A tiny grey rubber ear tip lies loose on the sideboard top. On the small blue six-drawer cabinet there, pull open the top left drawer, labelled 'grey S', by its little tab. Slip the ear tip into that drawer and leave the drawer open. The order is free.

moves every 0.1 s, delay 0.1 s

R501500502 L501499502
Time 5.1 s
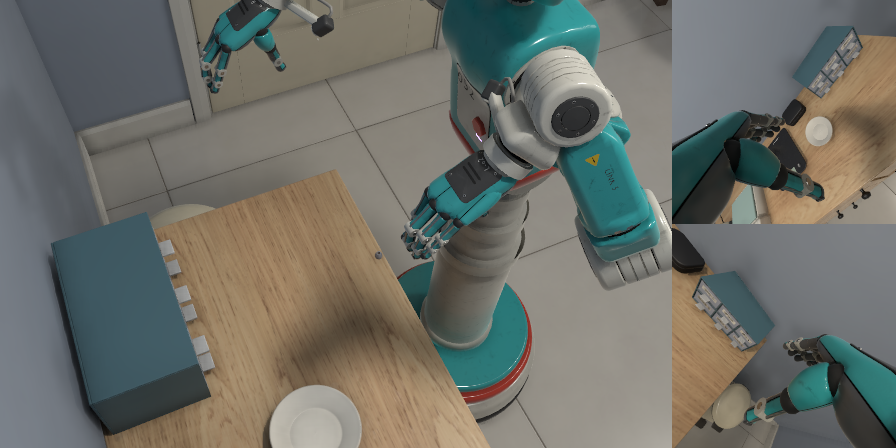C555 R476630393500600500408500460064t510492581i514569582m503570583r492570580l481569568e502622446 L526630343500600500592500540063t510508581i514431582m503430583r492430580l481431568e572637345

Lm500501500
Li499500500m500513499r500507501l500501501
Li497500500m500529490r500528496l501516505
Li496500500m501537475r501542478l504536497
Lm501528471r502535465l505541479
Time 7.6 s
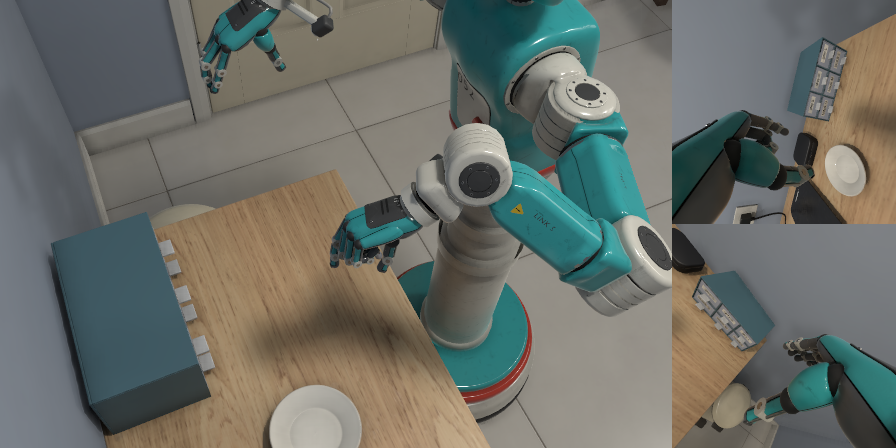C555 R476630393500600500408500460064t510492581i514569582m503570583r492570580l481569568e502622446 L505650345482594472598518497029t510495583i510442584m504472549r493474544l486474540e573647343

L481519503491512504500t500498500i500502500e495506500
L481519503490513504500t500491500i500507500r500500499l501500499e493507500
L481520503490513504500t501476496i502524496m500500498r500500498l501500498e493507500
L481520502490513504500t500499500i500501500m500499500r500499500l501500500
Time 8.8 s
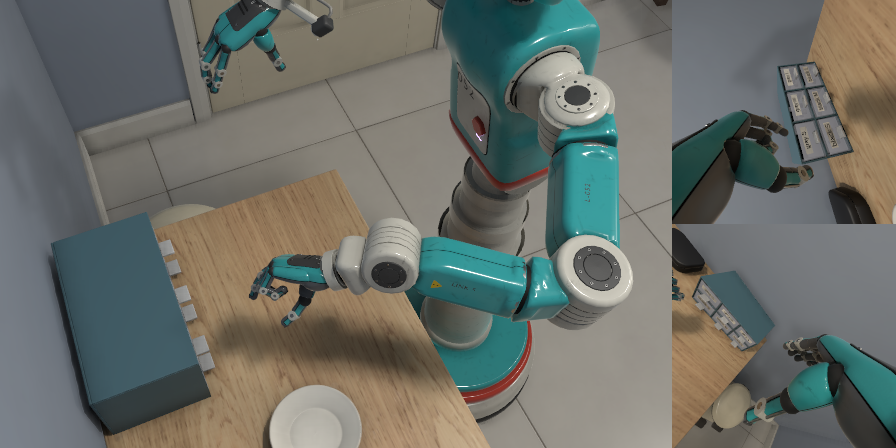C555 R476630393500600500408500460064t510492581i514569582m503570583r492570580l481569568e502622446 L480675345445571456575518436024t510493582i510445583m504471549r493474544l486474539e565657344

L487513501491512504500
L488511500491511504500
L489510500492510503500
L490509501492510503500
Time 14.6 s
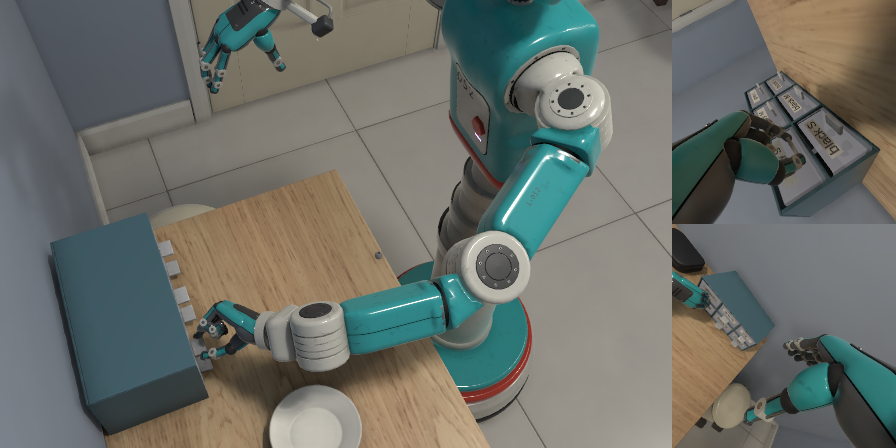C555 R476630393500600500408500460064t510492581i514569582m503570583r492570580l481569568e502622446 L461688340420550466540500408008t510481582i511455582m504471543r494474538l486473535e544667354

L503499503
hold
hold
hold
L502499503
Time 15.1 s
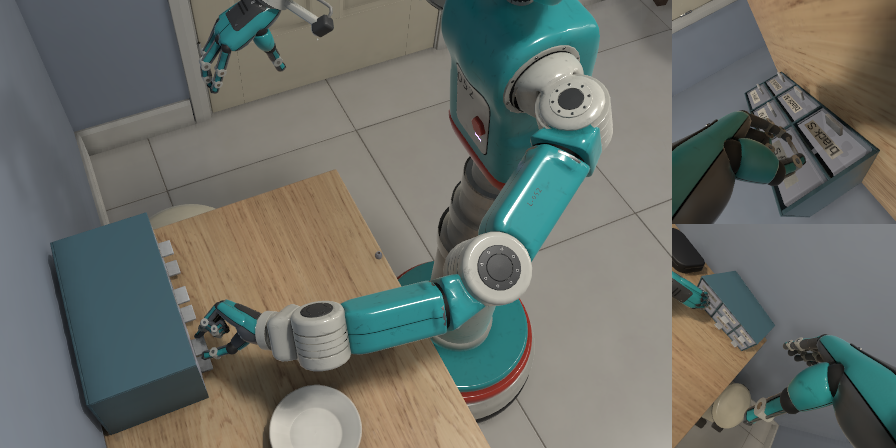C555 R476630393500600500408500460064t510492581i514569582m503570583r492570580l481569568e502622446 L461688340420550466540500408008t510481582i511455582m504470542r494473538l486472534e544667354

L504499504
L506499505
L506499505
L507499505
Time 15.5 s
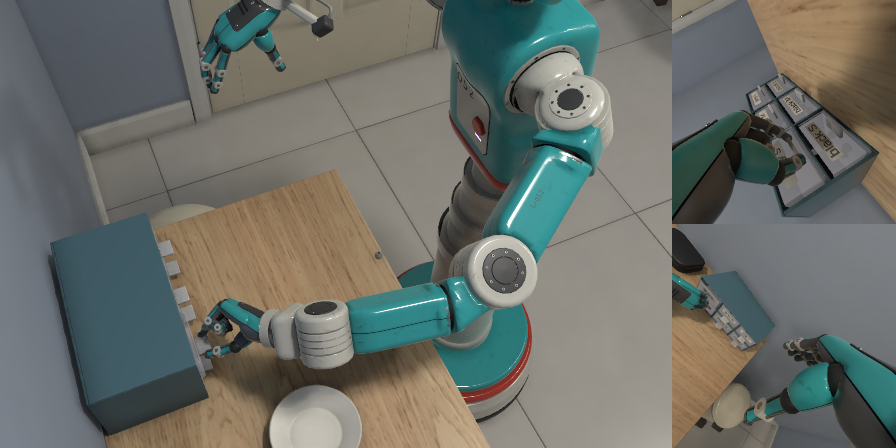C555 R476630393500600500408500460064t510492581i514569582m503570583r492570580l481569568e502622446 L463688341420550466540501408008t510481582i511455582m504470542r494473538l486472534e546667353

L507499505
L508499505
L508499505
L507499505
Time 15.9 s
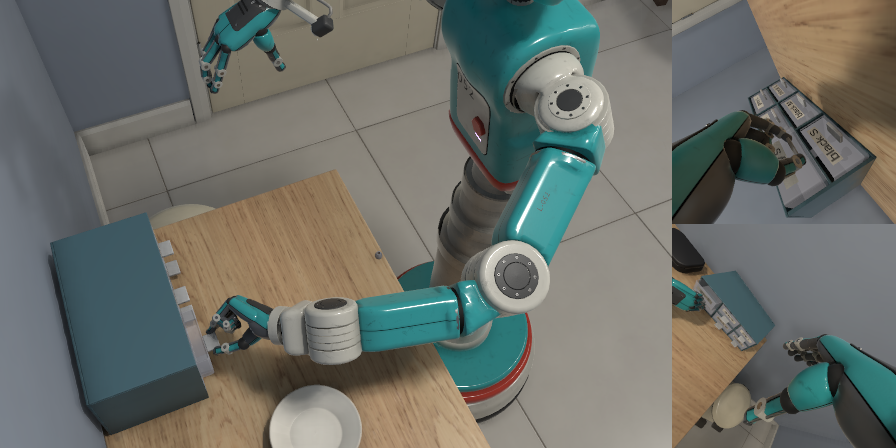C555 R476630393500600500408500460064t510492581i514569582m503570583r492570580l481569568e502622446 L465688342420550466540500408008t510481582i511455582m504470542r494473538l486472534e549668352

L507499505
L507499504
L506499504e502497497
L504499504
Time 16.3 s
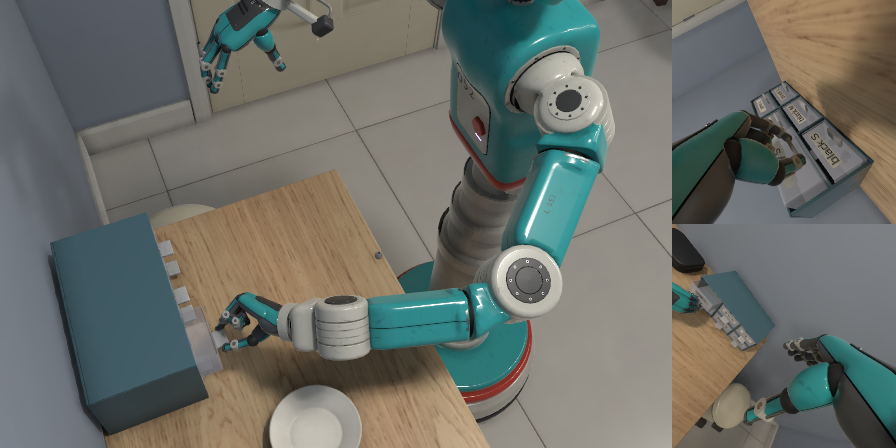C555 R476630393500600500408500460064t510492581i514569582m503570583r492570580l481569568e502622446 L467688343420550466540500408008t510481582i510455582m504470542r494473538l486472534e552668350

L503499503
L503499503
hold
hold
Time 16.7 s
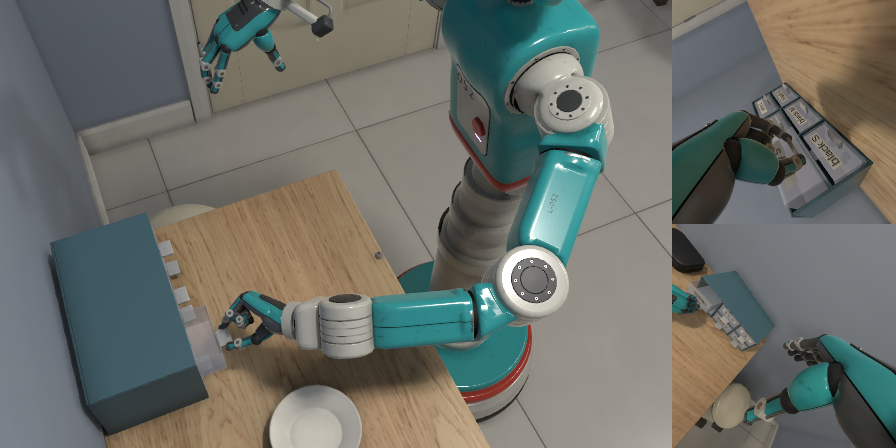C555 R476630393500600500408500460064t510492581i514569582m503570583r492570580l481569568e502622446 L468688343420550466540500408008t510481582i510455582m504470542r494473538l486472534e554667349

hold
L502499503
L504498503
L505498504
L506499504
L507499505
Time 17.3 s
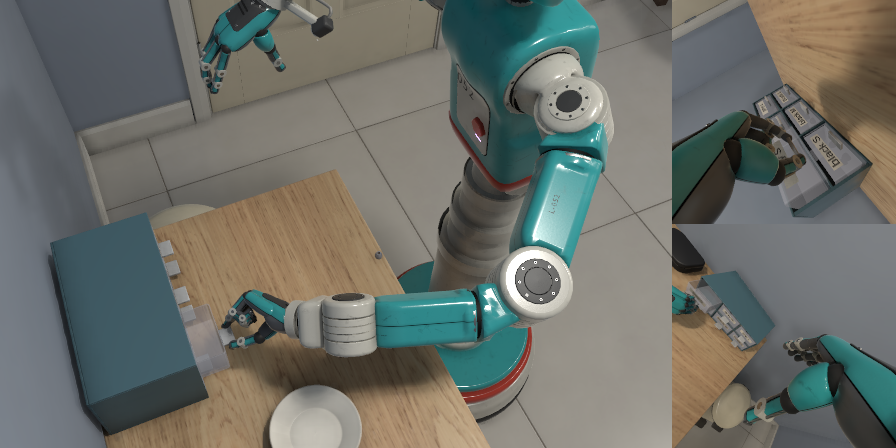C555 R476630393500600500408500460064t510492581i514569582m503570583r492570580l481569568e502622446 L469688343420550466540500408008t510481582i511455582m504470542r494473538l486472534e555667348

L508499505
L509498505
L509498505
L509498505
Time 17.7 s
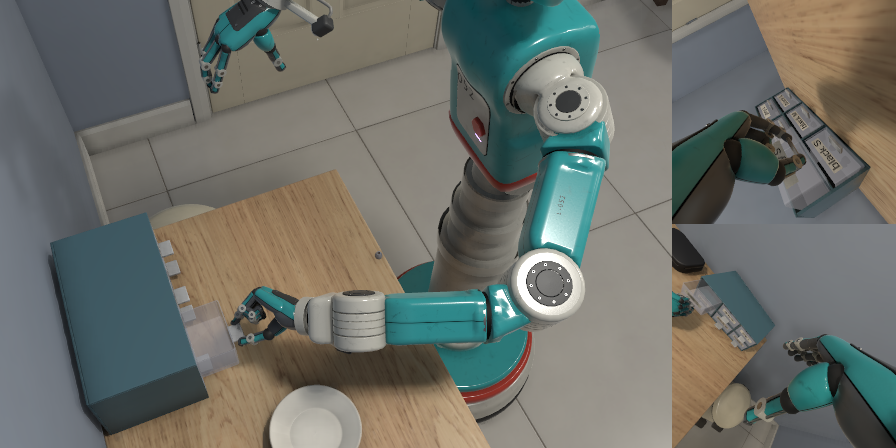C555 R476630393500600500408500460064t510492581i514569582m503570583r492570580l481569568e502622446 L472688345420550466540500408008t510481582i511455582m504470542r494473538l486472534e558666347

L509499505
L509499505
L509498505
L508499505
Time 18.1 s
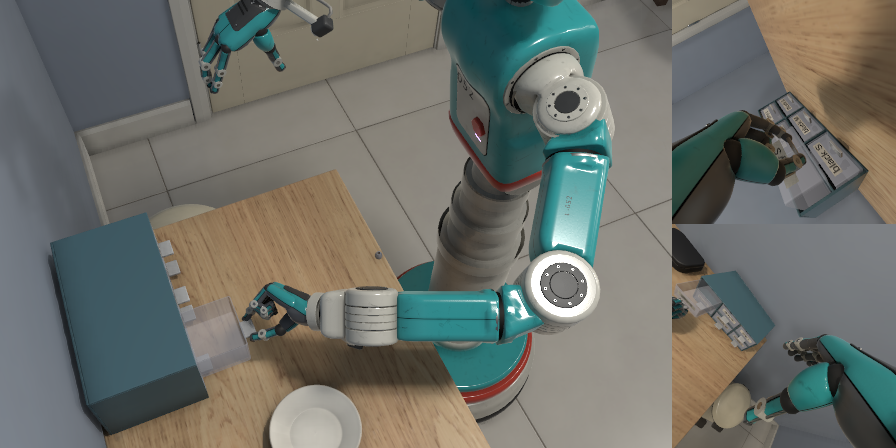C555 R476630393500600500408500460064t510492581i514569582m503570583r492570580l481569568e502622446 L475688346420550466540500408008t511481582i511455582m504470542r494473538l486472534e562666346

L507499504
L505499503
L504499503
hold
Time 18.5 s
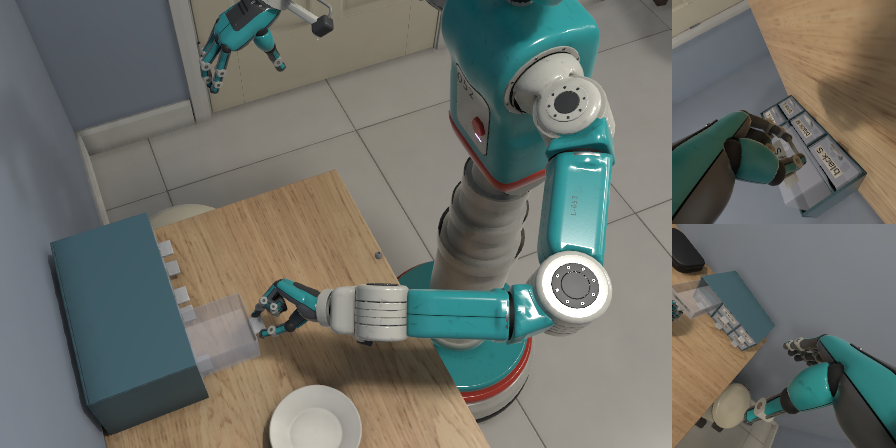C555 R476630393500600500408500460064t510492581i514569582m503570583r492570580l481569568e502622446 L478688347420550466540500408008t511481582i511455582m504470542r494473538l486472534e565665346

L502499502
hold
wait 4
L500499501
hold
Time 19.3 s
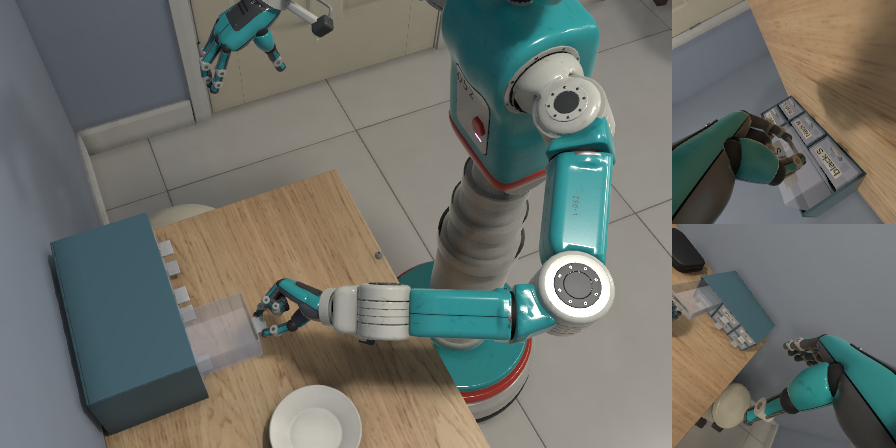C555 R476630393500600500408500460064t510492581i514569582m503570583r492570580l481569568e502622446 L478688347420550466540500408008t511481582i511455582m504470542r494473538l486472534e565665345

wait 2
Lt501487496i501512497
Lt500501500i500501500
Lt500502500i500498500
Lt500504500i500496500
Lt500509500i500494500m500500502r500500501l500500501
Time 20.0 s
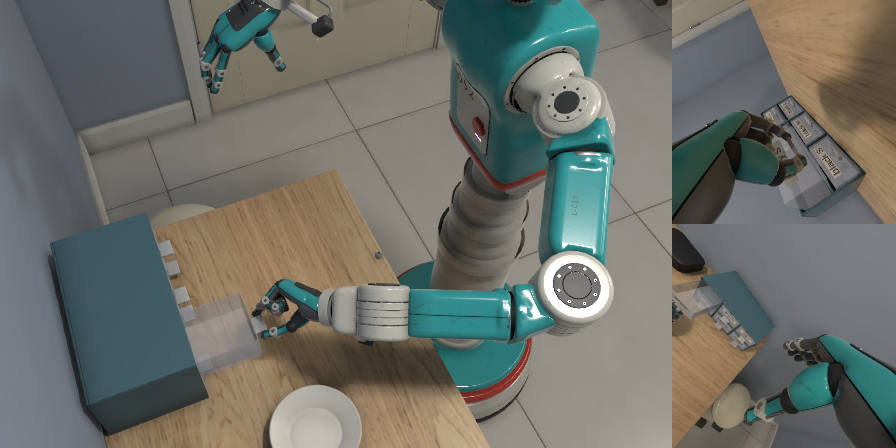C555 R476630393500600500408500460064t510492581i514569582m503570583r492570580l481569568e502622446 L478688347420550466540500408011t510483582i510452583m504470542r494473538l486472534e565665345

Li500493500m500500504r500500503l500501503
Lt500506500i500498500r500501503l500501502
Lt500502500m500500504r500500504l501501503
Lm500501503r500500503l501501503
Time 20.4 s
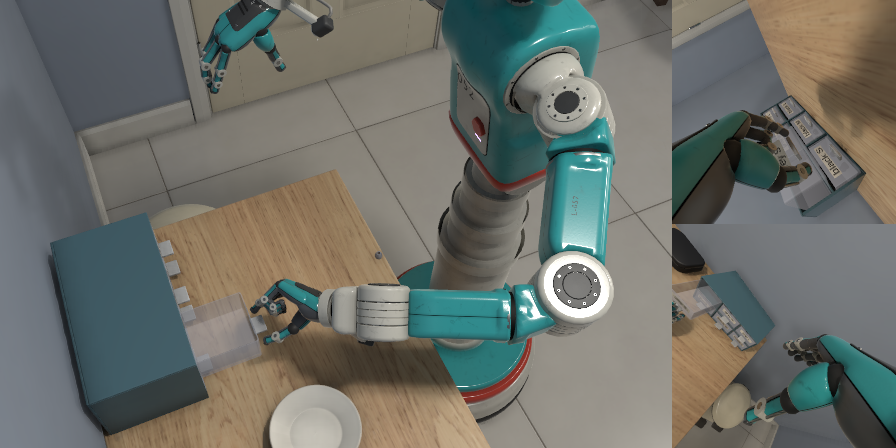C555 R476630393500600500408500460064t510492581i514569582m503570583r492570580l481569568e502622446 L478688347420550466540500408022t510491582i510447583m504471546r494474541l485473536e565665345

hold
Ll500500501
Lm500500501r500500501l500500501
hold
L503499503
L505499504
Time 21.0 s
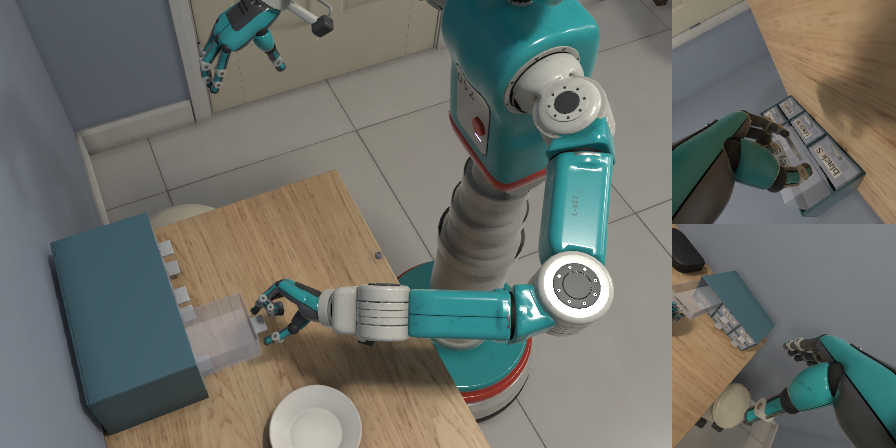C555 R476630393500600500408500460064t510492581i514569582m503570583r492570580l481569568e502622446 L478688347420550466540500408021t510491582i510448583m504471549r494473544l486474539e565665345

L508499505
L510498506
L511497508
L512497508500500499500
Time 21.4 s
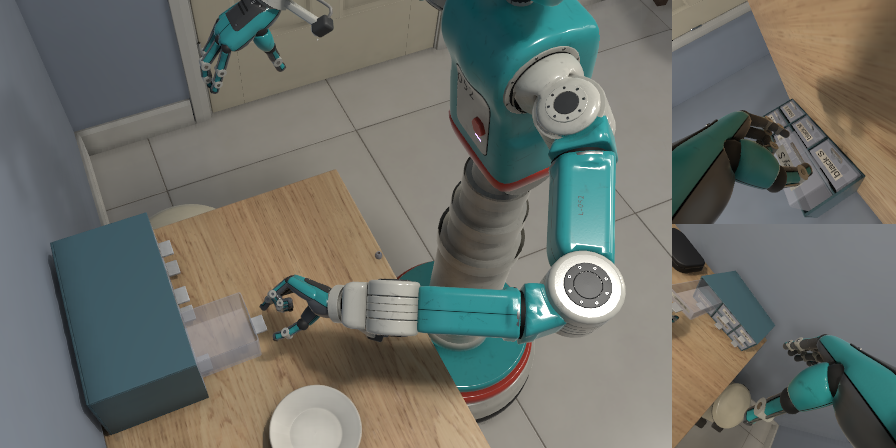C555 R476630393500600500408500460064t510492581i514569582m503570583r492570580l481569568e502622446 L482688349420550466540500408021t510491582i510448583m504471549r494473544l486474539e568664345

L512497509501500496500
L513496510502500494500
L514496511503500492500
L515496513504500490500
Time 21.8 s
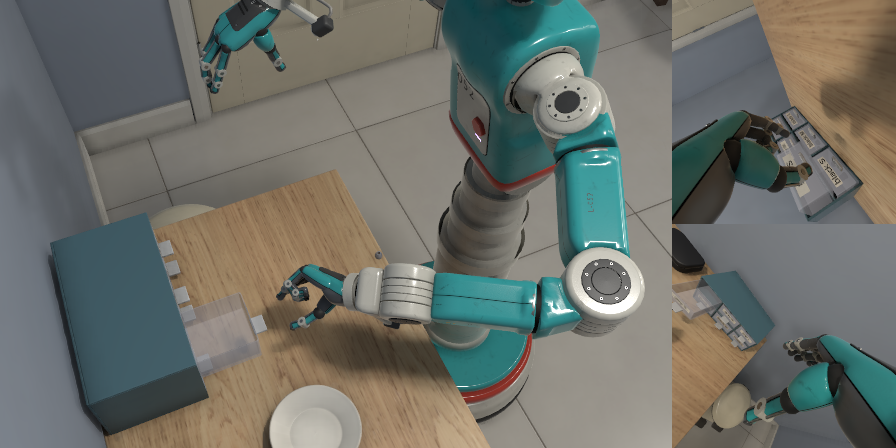C555 R476630393500600500408500460064t510492581i514569582m503570583r492570580l481569568e502622446 L487687352424555467540500408021t510491582i510448583m504471549r494473544l486474539e572662344

L516496514505500489500
L517496514505500489500
L517496515505500489500
L518496516504500489500
